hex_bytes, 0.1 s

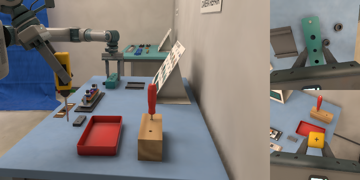R -205 170 687, 51 86 9, 16 0 -99, 42. L -136 366 1426, 0 100 0, -99 0 10, 56. Camera 402, 0 30 96, 100 0 0

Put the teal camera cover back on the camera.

8007FF800800800800C018A881971B800800800A4C
